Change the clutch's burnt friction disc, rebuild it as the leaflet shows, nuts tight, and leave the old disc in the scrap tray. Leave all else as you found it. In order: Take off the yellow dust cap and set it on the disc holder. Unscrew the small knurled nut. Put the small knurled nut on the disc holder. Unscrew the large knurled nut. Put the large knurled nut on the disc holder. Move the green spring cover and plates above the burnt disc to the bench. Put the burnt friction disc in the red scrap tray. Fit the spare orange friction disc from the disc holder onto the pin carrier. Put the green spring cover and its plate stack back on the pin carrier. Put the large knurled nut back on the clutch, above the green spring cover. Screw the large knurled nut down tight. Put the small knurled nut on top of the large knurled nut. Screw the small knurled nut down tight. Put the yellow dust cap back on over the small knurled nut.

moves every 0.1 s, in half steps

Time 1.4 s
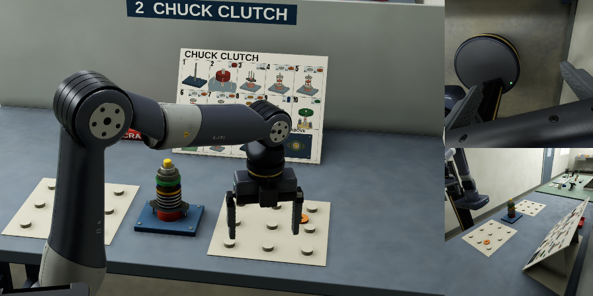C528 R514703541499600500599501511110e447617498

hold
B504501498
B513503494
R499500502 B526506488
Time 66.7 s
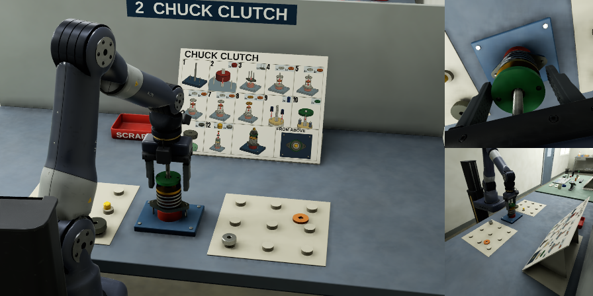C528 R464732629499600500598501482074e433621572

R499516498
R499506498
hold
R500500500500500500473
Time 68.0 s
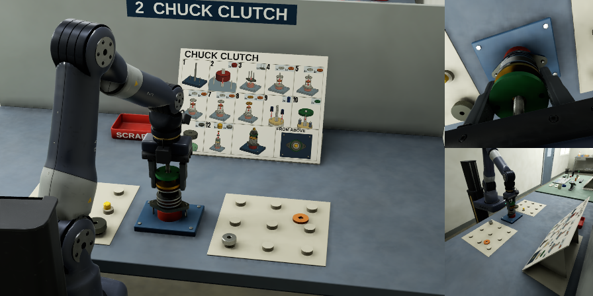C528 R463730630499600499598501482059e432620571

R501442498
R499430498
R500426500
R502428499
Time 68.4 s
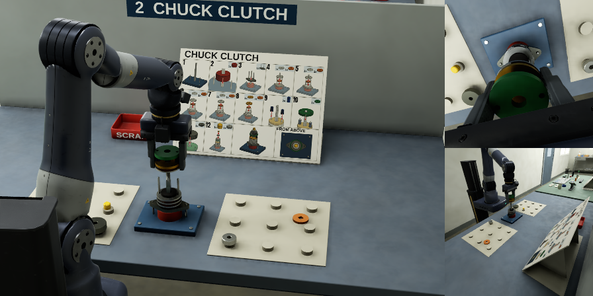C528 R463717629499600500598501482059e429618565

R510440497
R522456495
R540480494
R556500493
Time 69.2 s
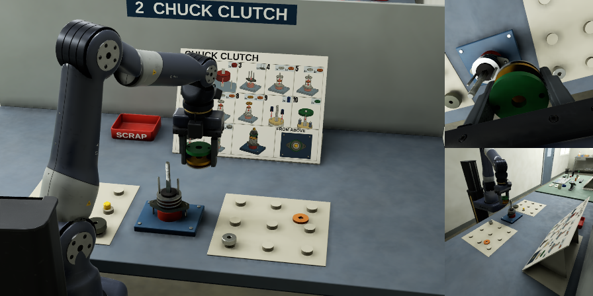C528 R483714627499600499598501482059e436620567

R552542492
R548544492
R546548492
R544552493
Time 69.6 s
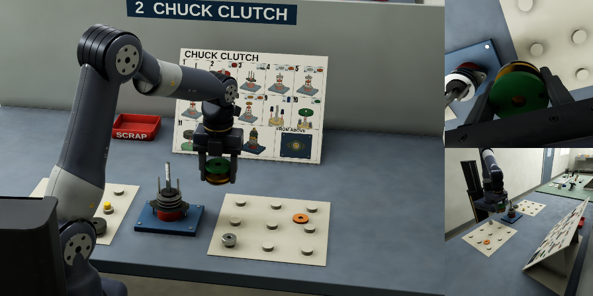C528 R494725626499600499598501482059e444624572

R540554494
R536558493
R527560494
R522560495
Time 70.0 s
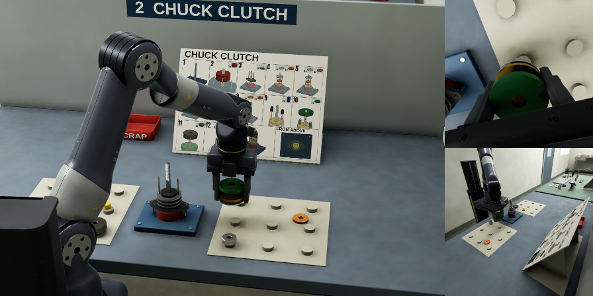C528 R501739625499600500598501482059e453629577

R516562497
R510556497
R503542497
R499526498
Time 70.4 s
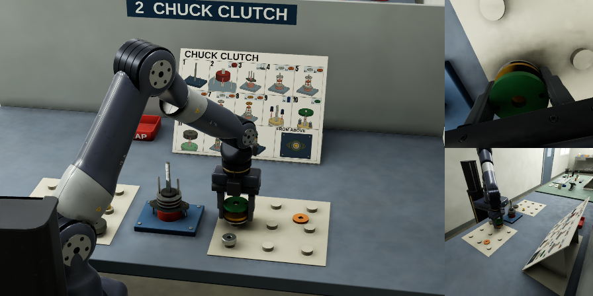C528 R503750625499600499598501482059e459634582

R498514499
R498508501500500500515
hold
R499500498
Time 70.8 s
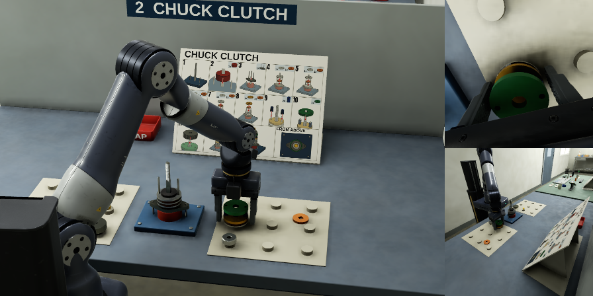C528 R503752625499600500598501482074e459635583

R499500498
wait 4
R498498499
hold
hold
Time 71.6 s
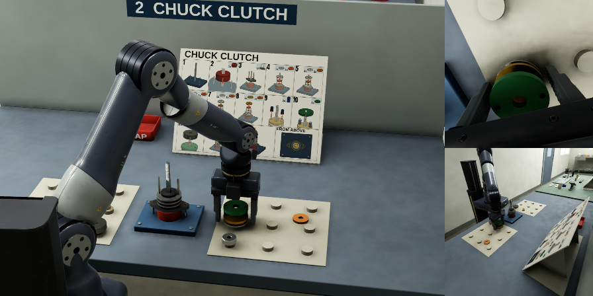C528 R503752625499600499598501482074e459635583

hold
R499482498
R499462498
R499442498
R496428501502498499500
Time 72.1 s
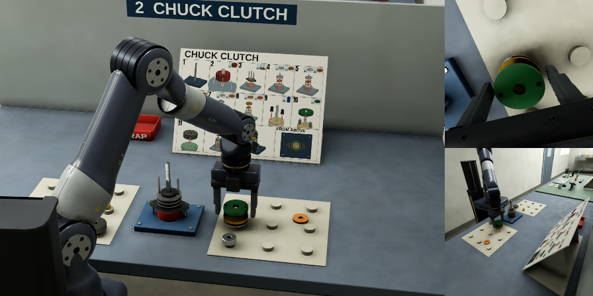C528 R503747625499600500598501482074e457632580

R486416502508488498500
R471414502516474497478
R456418505525458501500
R440424508532446503500
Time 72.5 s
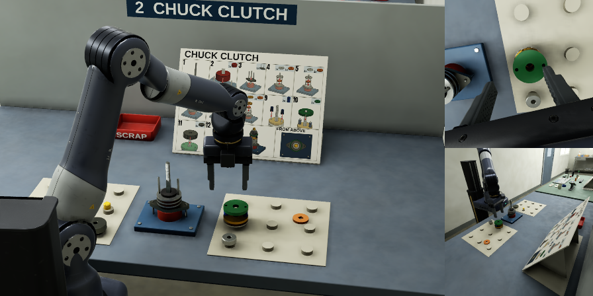C528 R497727626499599512600501501062e446623570

R430432511535442504500
R422438511536442508500
R416446513536440514500
R414456512532440517500
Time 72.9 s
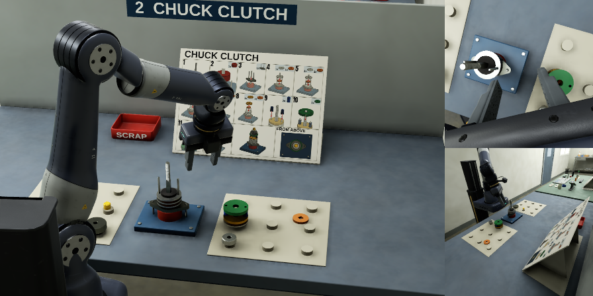C528 R480713628482592534590501545052e435618559

R414468514530442522500
R418482513528442525500
R440504510522452523500
R462526505514466517500
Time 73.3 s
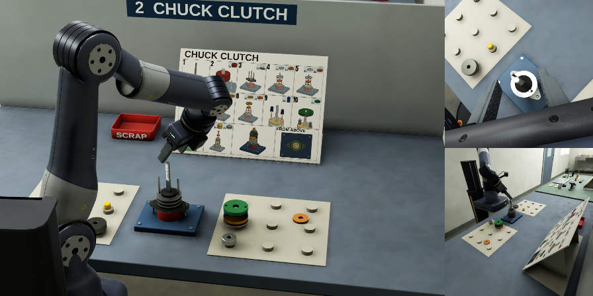C528 R464709630453580538564500577052e437618560

R482550501507482510500
R494570500
R499574498
R499568498
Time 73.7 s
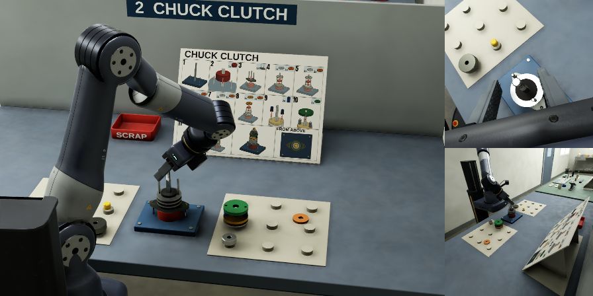C528 R462720631447576537558501582052e445622567

R499556498
R499540498
R499526498
R500516500499500498474
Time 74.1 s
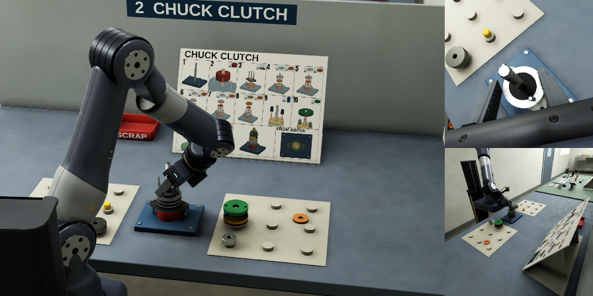C528 R462732630447576537558500582052e450625571

hold
hold
R499500498
hold
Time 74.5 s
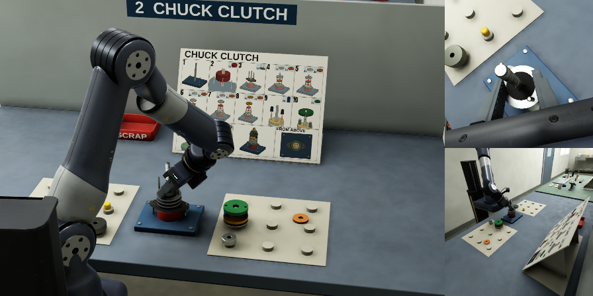C528 R462733631447576537558500582038e450626572

hold
R499490498498500501490
R499478498
R499462498500500500500
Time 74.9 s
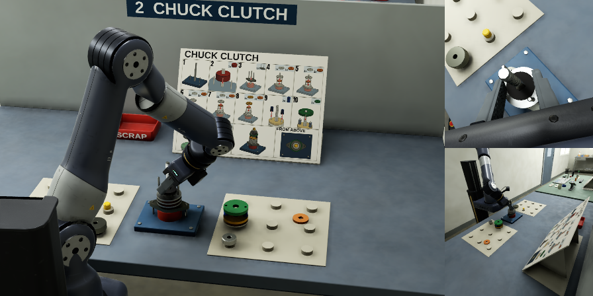C528 R462731631447577536558501582038e449625571

R499450498
R499434498
R499426498
R499426498
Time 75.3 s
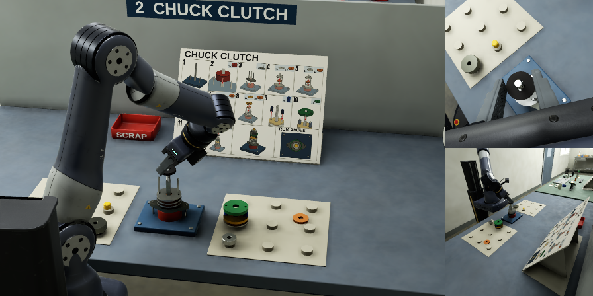C528 R462715631447577537558501582038e442621565

R499434502
R495450518501506502500
R491470540501512502500
R484492570500516500500
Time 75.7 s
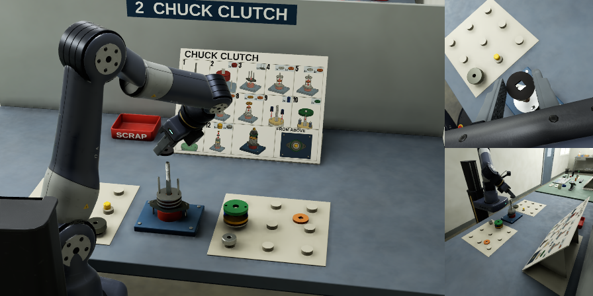C528 R460706637449577540562501578038e438619562

R478508592502522499500
R475518604502526499500
R478524605502526499500
R478528605502526499500
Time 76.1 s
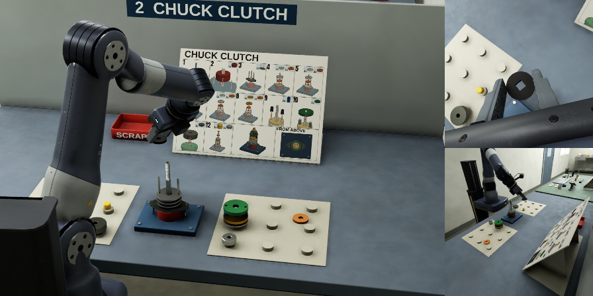C528 R455711659457577548575501566038e438621571

R478530605502526499500
R477530603502524499500
R477532603502524499500
R477532603502526499500
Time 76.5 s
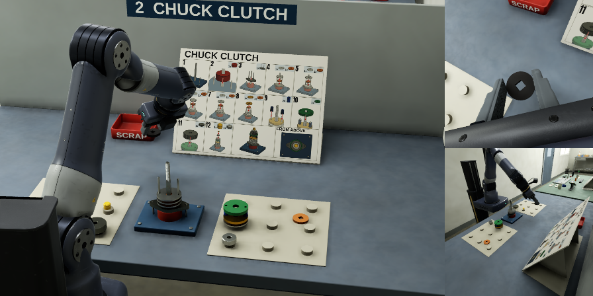C528 R449718682467577555586501551038e438627584

R479532601502526499500
R479532601502526499500
R479532601502526499500
R477532603500526500500
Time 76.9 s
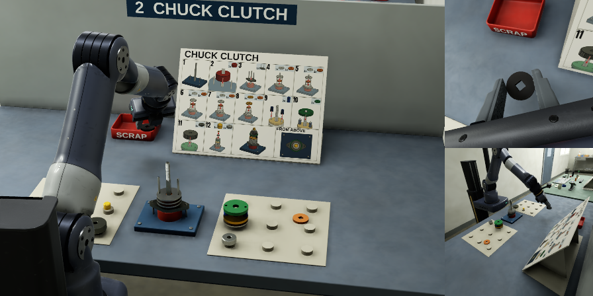C528 R444725704478577560594501533038e436635598

R477532601502524499500
R479532601502524499500
R479532601502526499500
R479532601502526499500
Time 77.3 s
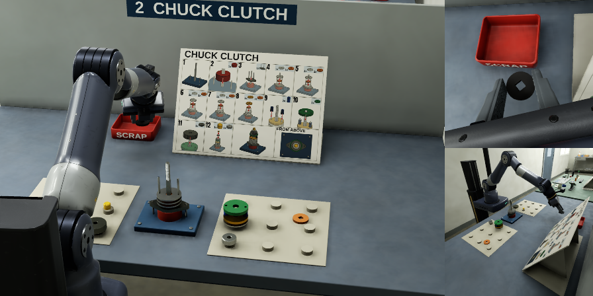C528 R439731724488577562598501518038e431649613

R477532603502524499500
R478528599502524499500
R481526594502524499500
R484520572502520499500
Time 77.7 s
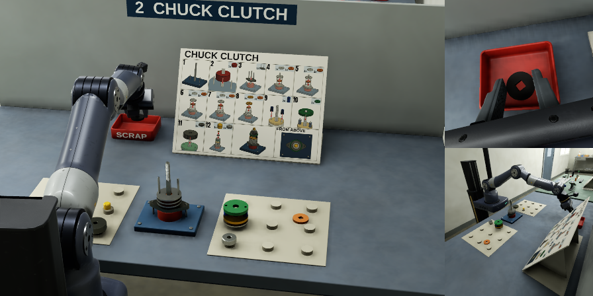C528 R433739748501577563600501498038e426671627

R491514547502516499500
R496504522
R502502506
R502498499
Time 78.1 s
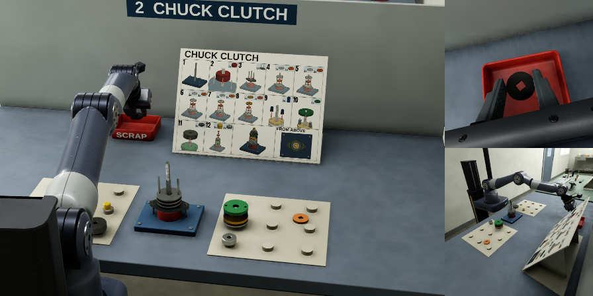C528 R432740752504577564600500493038e424682631

hold
R501500498
R501512498
R501526498
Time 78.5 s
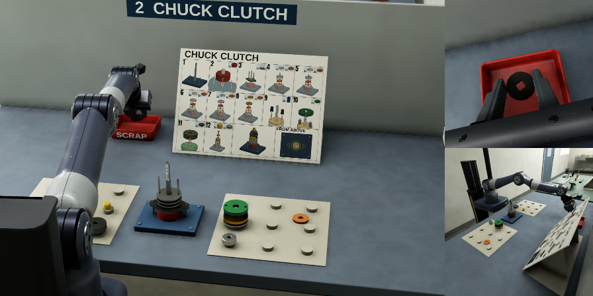C528 R433741752504577564600500493038e424683631

R501536498
R501538498
R501532498
R499524498
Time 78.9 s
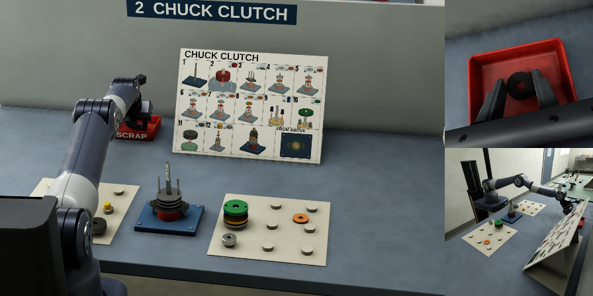C528 R433750752504577564600500493038e424687632

R499512498
R499506498500500500510
hold
hold
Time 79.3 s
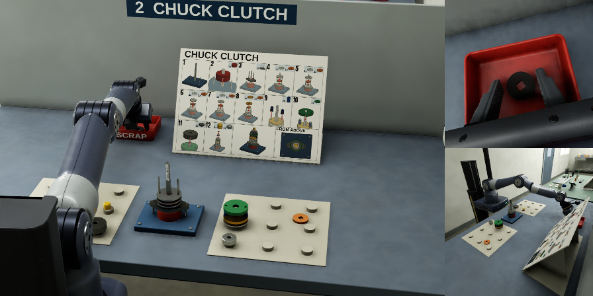C528 R433751752504577564600500493048e424688632

R501498498
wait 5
R501496498
hold
hold
hold
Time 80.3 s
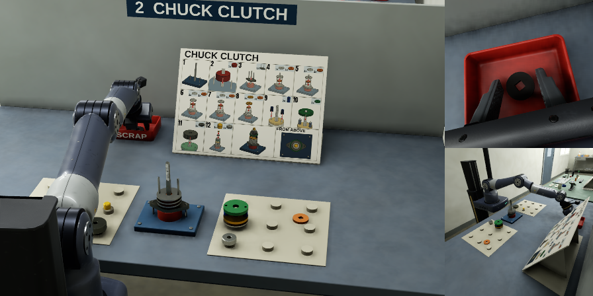C528 R433751752504577564600500493048e424688632

R501486498
R501472498
R501456498
R501444496
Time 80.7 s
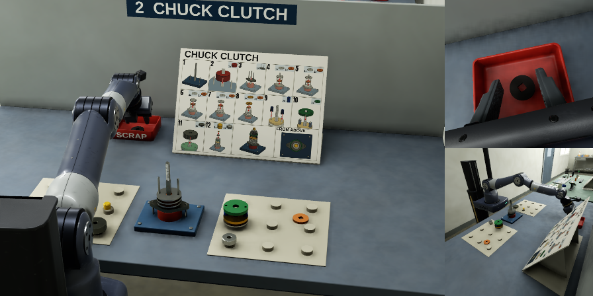C528 R433746752504577564600500493048e424685632

R507422489498500501500
R515406481494500502504
R529406466492500500500
R544412451490500501500
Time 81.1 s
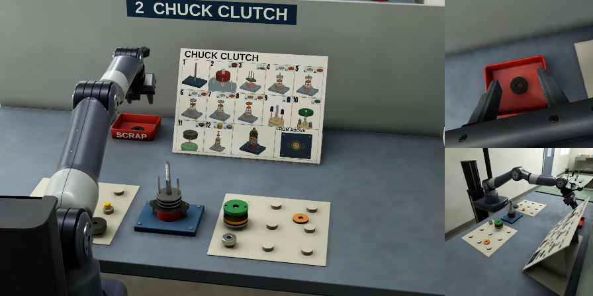C528 R438725747504580560600500493052e426674628

R553428436488500502500
R561442427486500502500
R566456423486500502500
R571466418488500502500
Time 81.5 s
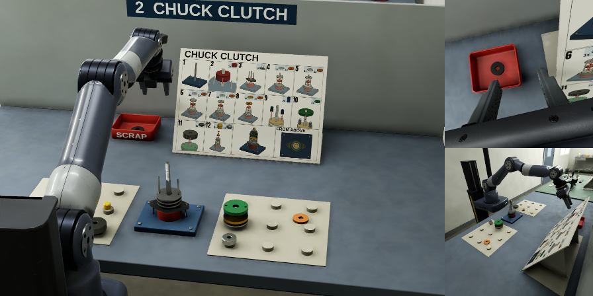C528 R451714731503585552600501493052e432658619

R572476415487500500500
R572482415487500500500
R574492415485502500500
R574496413486502502500
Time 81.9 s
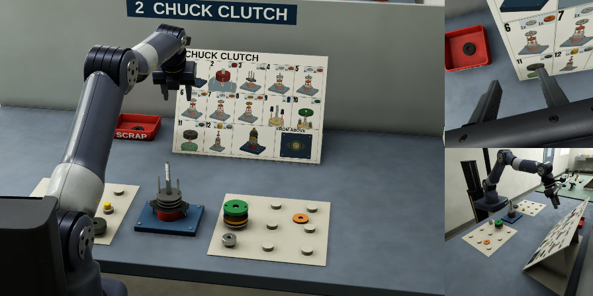C528 R466711715503589545600501492052e439646609

R574500413488500502500
R574504413487500500500
R574508413485500500500
R572512413486500502500
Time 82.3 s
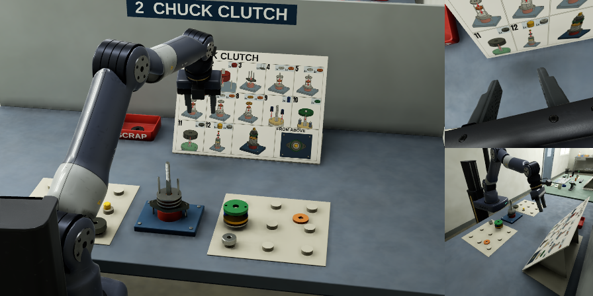C528 R484712695502593536600501492052e445641601

R570514416488500502500
R570516416487500500500
R572520413487500500500
R572524415488500502500
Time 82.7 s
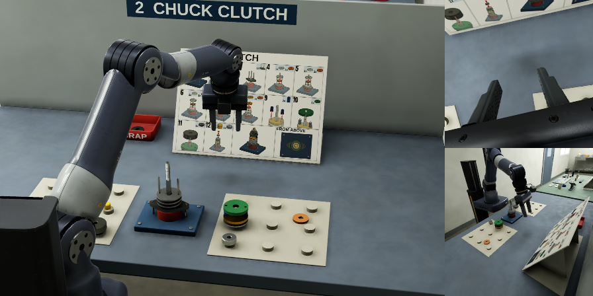C528 R500717676501596527600501493052e452639594

R569526418488500502500
R569530418485500500500
R569532418485500500500
R571534418487500500500
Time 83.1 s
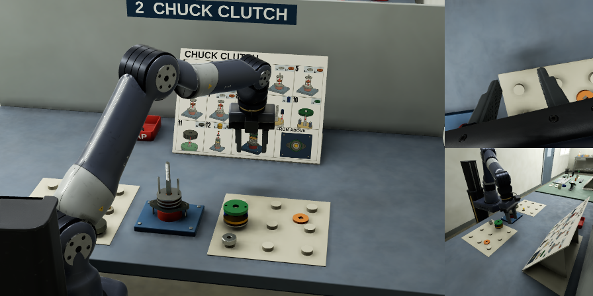C528 R514723661500598519600501493052e460640590

R567536419487500500500
R565540419487500500500
R566542421488500502500
R564544424488500502500
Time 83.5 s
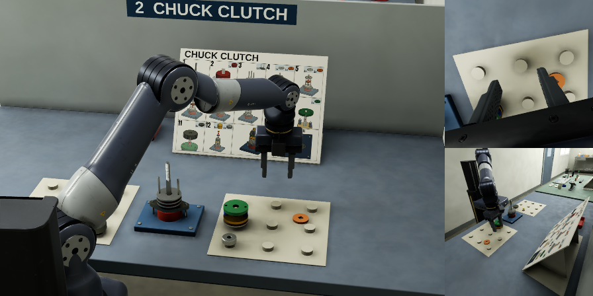C528 R531733642499600509600501493052e469645587

R563548424487500500500
R558548430487500500500
R544538445489500499500
R525524467494502500500
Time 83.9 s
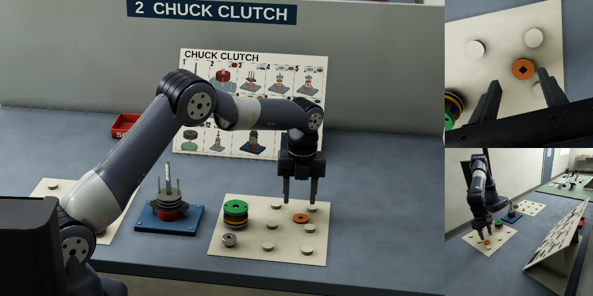C528 R542741630499600501600501493052e478652584

R512512484
hold
hold
hold
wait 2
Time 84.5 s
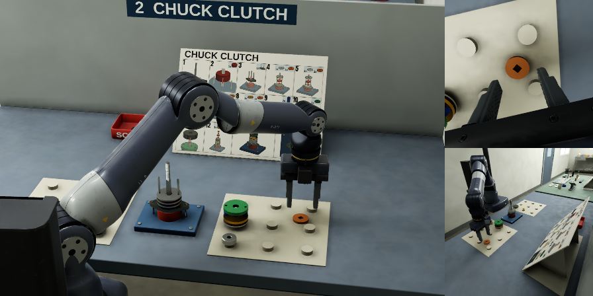C528 R544743628499600500600501492052e479653584

R496498501
hold
hold
hold
R498516501500488500500
